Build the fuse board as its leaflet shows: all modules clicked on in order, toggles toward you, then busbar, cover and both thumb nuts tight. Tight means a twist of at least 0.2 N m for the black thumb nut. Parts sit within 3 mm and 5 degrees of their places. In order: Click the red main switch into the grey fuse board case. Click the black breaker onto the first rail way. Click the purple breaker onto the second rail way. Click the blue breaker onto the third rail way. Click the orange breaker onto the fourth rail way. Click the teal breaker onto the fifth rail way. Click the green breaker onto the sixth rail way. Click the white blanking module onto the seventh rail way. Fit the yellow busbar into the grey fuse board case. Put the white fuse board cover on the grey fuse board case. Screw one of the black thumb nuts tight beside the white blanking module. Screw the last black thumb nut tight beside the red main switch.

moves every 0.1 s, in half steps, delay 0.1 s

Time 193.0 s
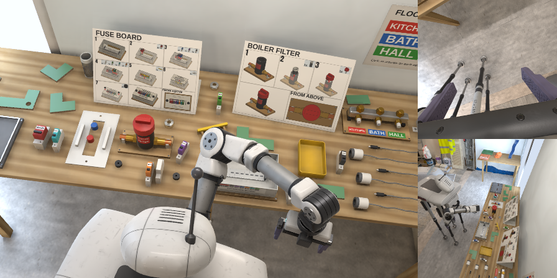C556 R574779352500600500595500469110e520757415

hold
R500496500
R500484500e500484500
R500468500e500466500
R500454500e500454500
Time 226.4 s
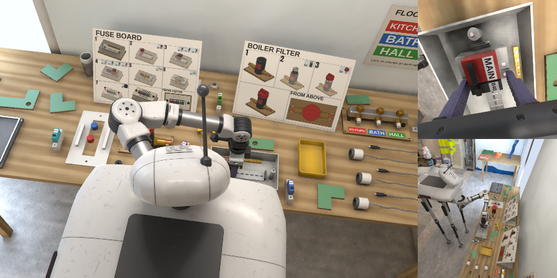C556 R539833442500600500512500599062e451753436

R500466500
R497442503500504500500
R486422507500510500500
R461426518500516500506
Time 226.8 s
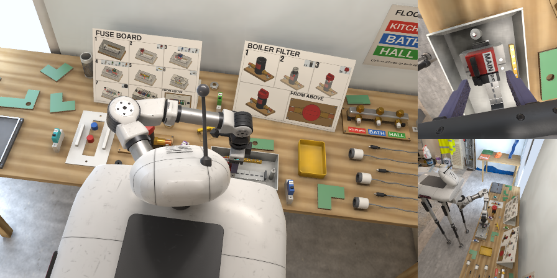C556 R539824443500600500514500599062e451750434

R431450531500518500500
R409478541500518500500
R402494542499516502500
R401500541499516502500
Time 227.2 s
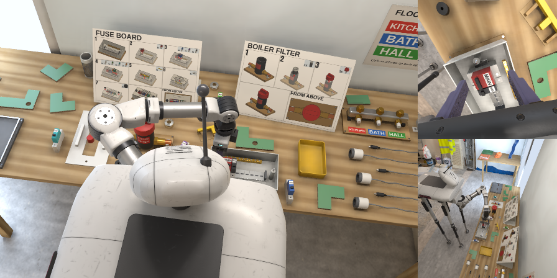C556 R524815449501600500526500597068e440746425

R400500543500516500500
R399500545500516500500
R402500542500516500500
R419510534501512503500
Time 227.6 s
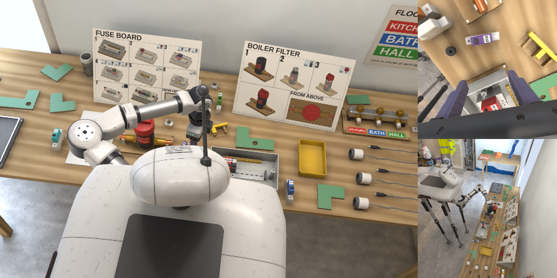C556 R504815458501600499537500593068e427749413

R446528522501508503500
R473536512
R489534506500502500500
R497522501
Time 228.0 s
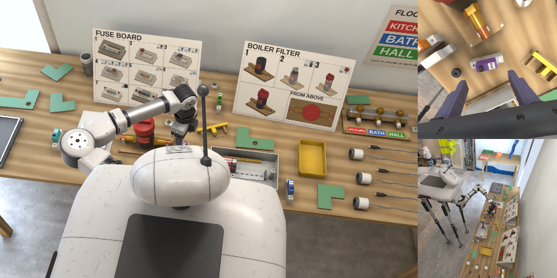C556 R494820462500600500542500591068e423753407

hold
hold
hold
R502520501
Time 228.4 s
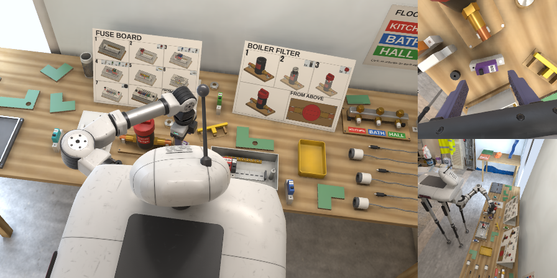C556 R493823462500600500542500591068e422754407

R502540501
R500554500
R501554498500502500500
R501546498
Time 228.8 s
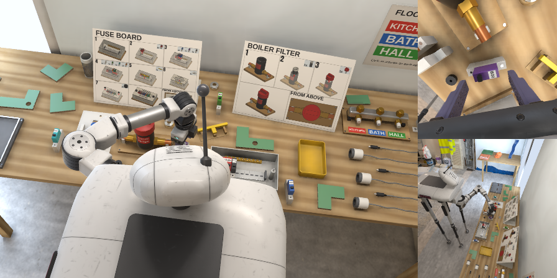C556 R494831462500600500542500591068e422758408

R498536499502500501460
R497522501500500500460
R500510500500500500460
R500502500
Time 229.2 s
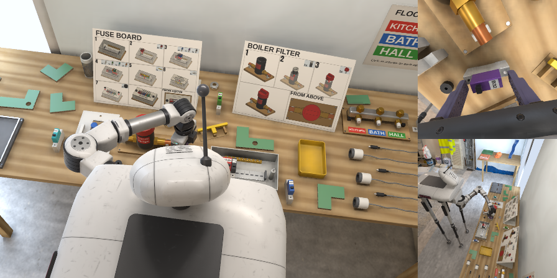C556 R493837462500600500543500590066e422761409

R500502500500500500460
R500500500500500500460
R500500500500500500490
R500500500500500500490
R500500500500500500490
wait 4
R500478500
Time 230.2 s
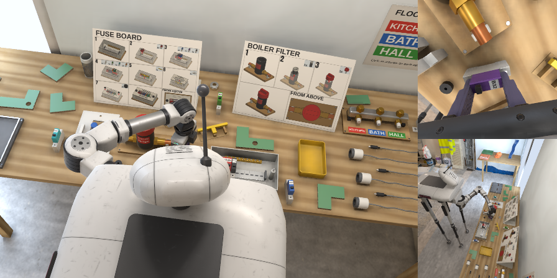C556 R494837462500600500543500590044e422762409

R500454500
R500426500
R500410500
R505398498500496500500
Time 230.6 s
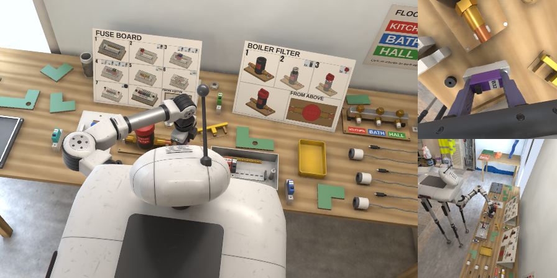C556 R494829462500600500543500590044e422757408

R516402494500490500500
R544424485500486500500
R571450475500484500500
R589476468500484500500
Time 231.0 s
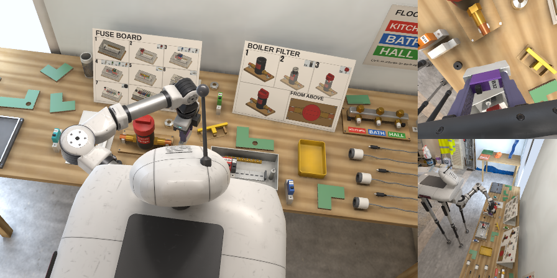C556 R497810461500600500537500593044e424747407

R596492462498484499500
R599498459498484499500
R599498459500486500500
R598498458500486500500e562490556
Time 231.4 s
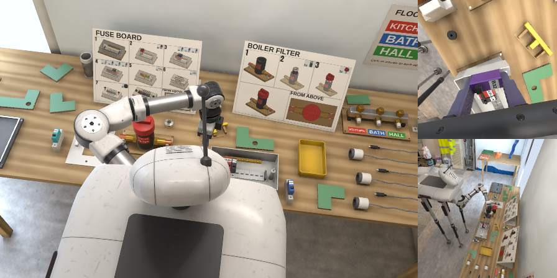C556 R517807453500600500526500597044e434741417

R597500460501486498500e564520564
R593502463501486498500e567522561
R585508468500486500500
R559520476500490500500
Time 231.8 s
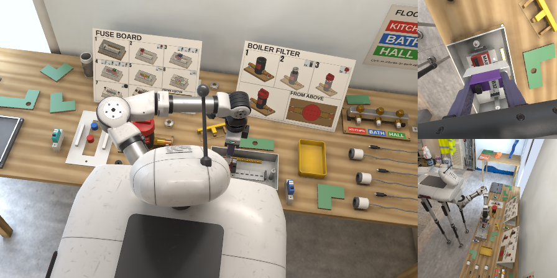C556 R537807445500600500516500599044e448742430

R531532485
R509534495
R502526501
R499514502
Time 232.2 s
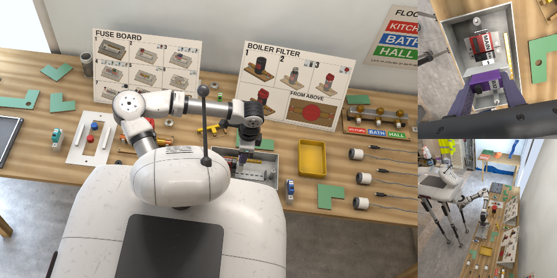C556 R545812441500600500512500599044e456743435

hold
R500500500
hold
R500502500
R499518502
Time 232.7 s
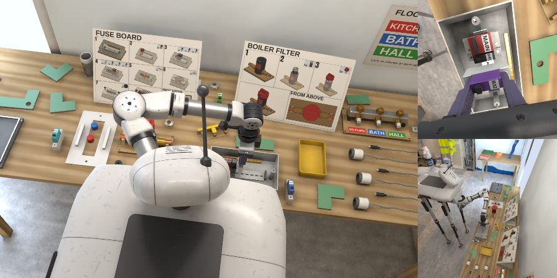C556 R545814442500600500512500599044e456744435

R497538501498498499500
R500552500
R500554500500500500500
R498550499
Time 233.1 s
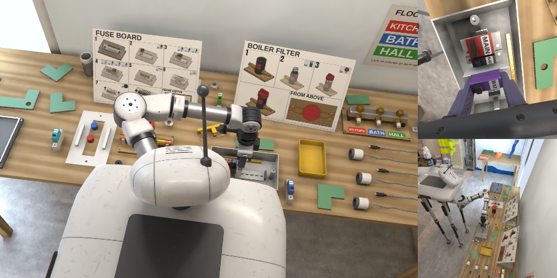C556 R545821442500600499511501599044e456748437

R496544500
R496536500
R498528499
R499522497
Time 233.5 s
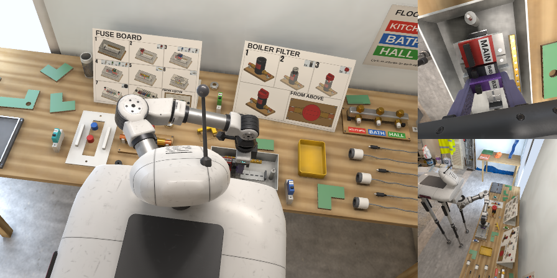C556 R544831442500600500511500599044e456752438

R499522497
R498522499
hold
R500508500
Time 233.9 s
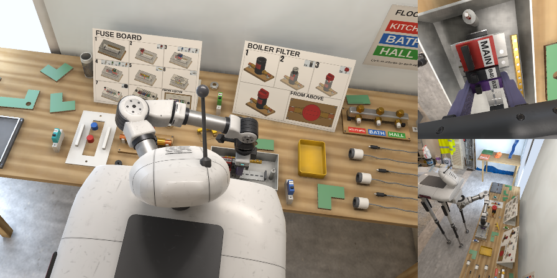C556 R544833442500600500512500599044e456753438

R498500499
hold
hold
R500500500500498500518
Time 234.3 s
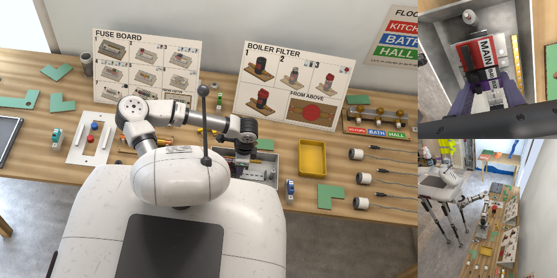C556 R544833442500600500512500599044e456753438

hold
hold
hold
hold
hold
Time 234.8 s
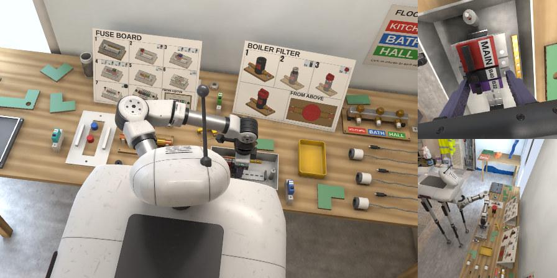C556 R544833442500600500511500599062e456753438

R500496500
R498478499
R501458498
R509434495500498500500
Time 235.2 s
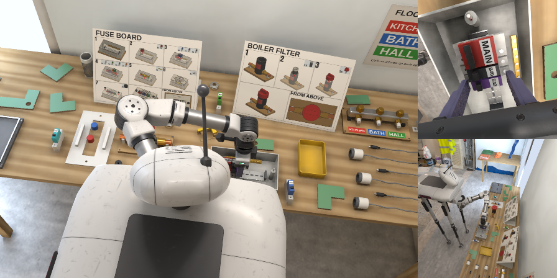C556 R544830442500600500511500599062e456752438

R522420490499496502506
R550434481499494502500
R578460472500492500500
R594484466
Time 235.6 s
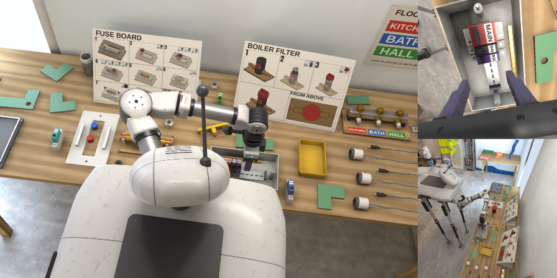C556 R551816439500600500508500600062e460745438

R598494463500494500500
R598500463500494500500
R598502463500494500500
R599502461498494499500
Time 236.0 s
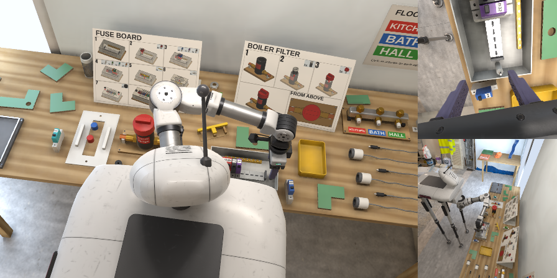C556 R572815431500600500504500600068e481743444

R594504461499494497500
R571520473
R544534485
R518534495
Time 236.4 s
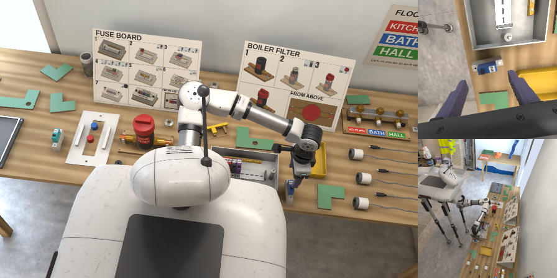C556 R589818424500600499500501600068e501744446

R504526500
R498514499
R498506499
hold
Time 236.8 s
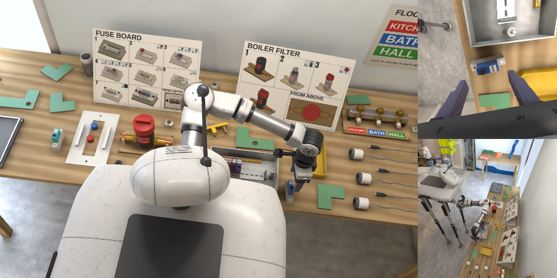C556 R590822424500600500500500600068e504746447

hold
R499520502500498500500
R501542503
R502554501501498503500
R502554501
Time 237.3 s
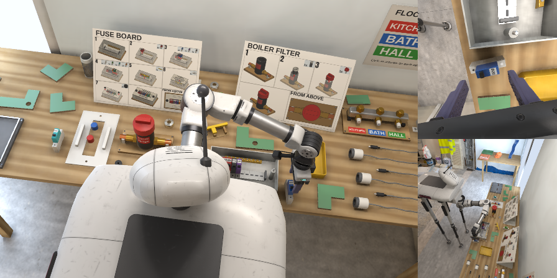C556 R590826424500600499499501600068e504748447

R500548500
R500538500500500500460
R500522500500500500460
R500510500501500498460
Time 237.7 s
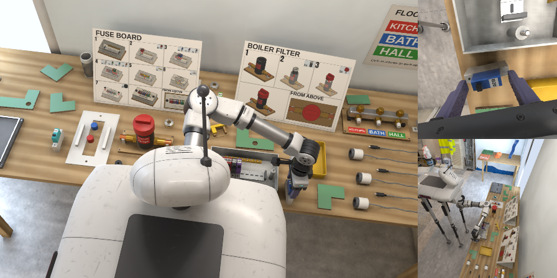C556 R590836424499600500499500600068e506753448

R500502500501500498460
R500500500500500500460
R500500500500500500490
R500500500500500500490
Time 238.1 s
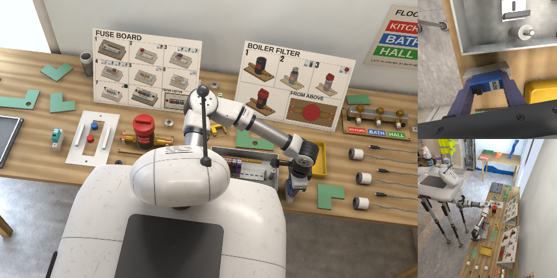C556 R590838424500600500499500600044e506754448

R500500500500500500490
hold
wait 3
R498478499
R498454499
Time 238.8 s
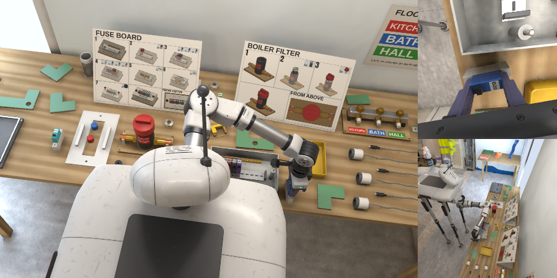C556 R590837424500600500499500600044e507754448

R500426500
R501410503
R496400505500502500500
R486402507500504500500
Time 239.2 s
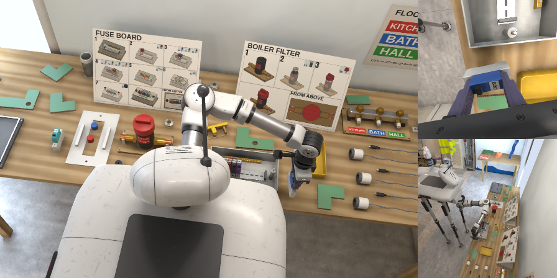C556 R590822424500600500499500600044e504747447

R460420517499506502500
R434446525499508502500
R416472537500508500500e407498493
R409490541500508500500
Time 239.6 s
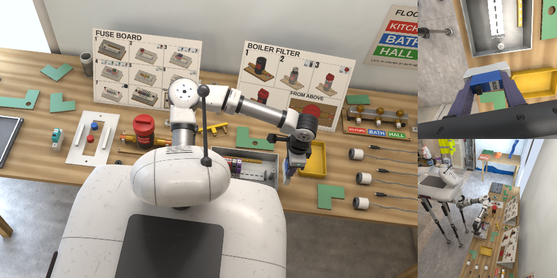C556 R580807428500600500504500600044e494739444

R405498541499506502500
R404502538499506502500
R404504538500506500500
R412508535500506500500
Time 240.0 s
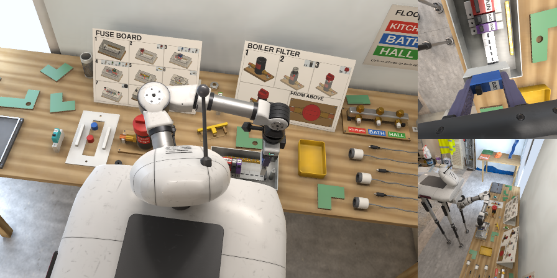C556 R560806437500600500509500600044e473741442

R439522523
R469534510499502502500
R489534504
R499526502
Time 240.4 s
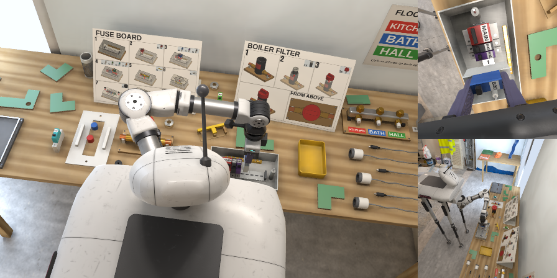C556 R549812441500600500511500599044e460744437

hold
hold
R500500500
hold
hold
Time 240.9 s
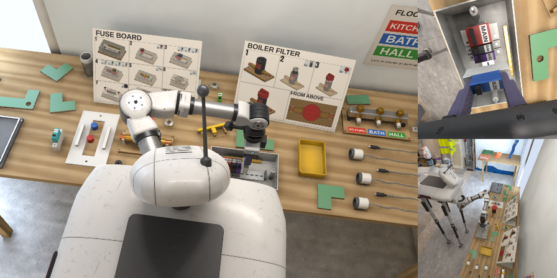C556 R549814441500600500511500599044e460746438

hold
R498516499
R498536499501500498500
R497552501
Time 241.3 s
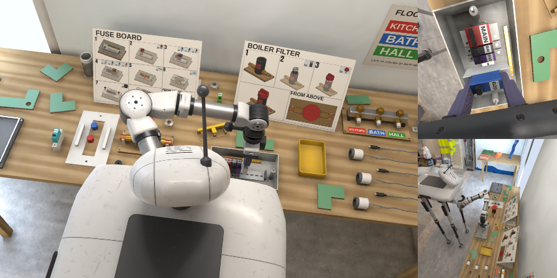C556 R549816441500600500511500599044e460746438

R497554501
R497552501
R497546501
R497538501
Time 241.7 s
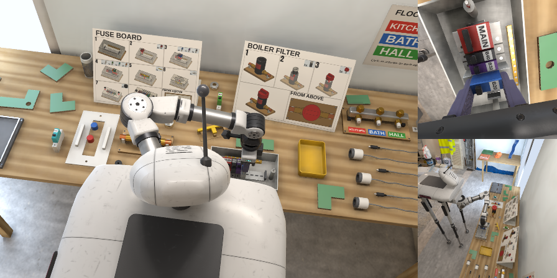C556 R549827441500600500511500599044e459751439

R498530499
R500524500
R501522498
R500522500
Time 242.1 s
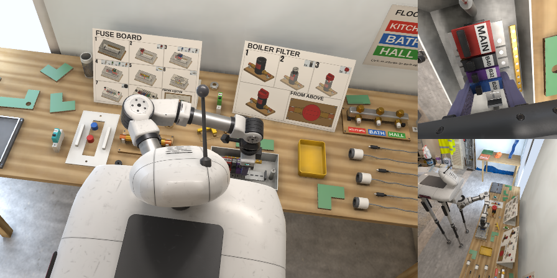C556 R548832441500600500511500599044e460754440

hold
R498508499
R498500499
R498498499
hold
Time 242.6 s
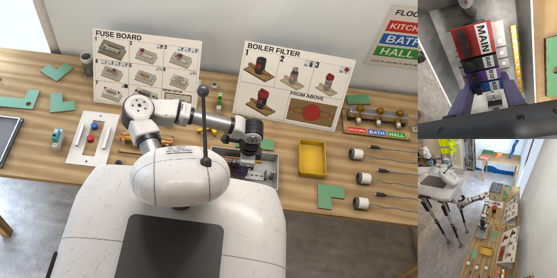C556 R548833441500600500511500599044e460755440

hold
R500498500499502502518
hold
hold
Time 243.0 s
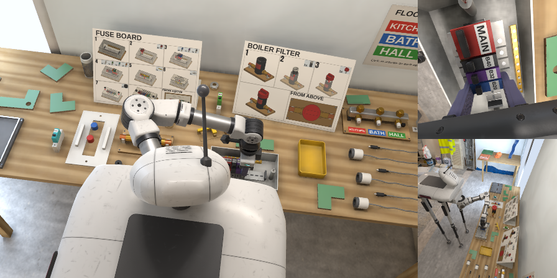C556 R548833441500600500511500599044e460755440

R498498499500500500500
hold
hold
R500488500
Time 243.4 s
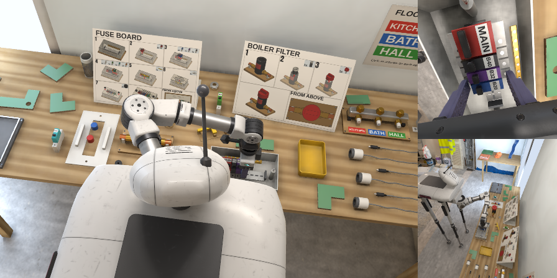C556 R548833441500600500511500599062e460755440

R500468500
R494442499
R480422500
R456426500500500500506
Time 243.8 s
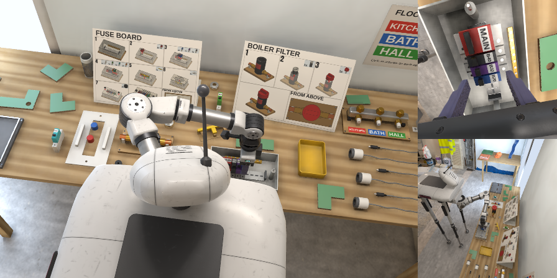C556 R547824441500600500511500599062e459751439

R428450500
R406476499
R394492496
R391498495
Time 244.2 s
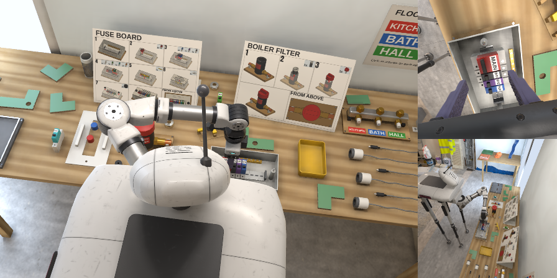C556 R532815441500600500511499599068e445746429

R392500497
R393500500e420518409
R394500496499498502500
R392500496
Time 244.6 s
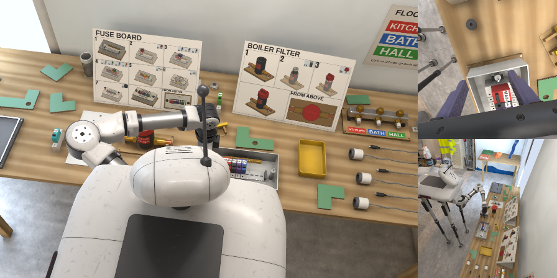C556 R509815441501600500511500599068e426748411

R391500493
R390502492
R391500495
R392500496
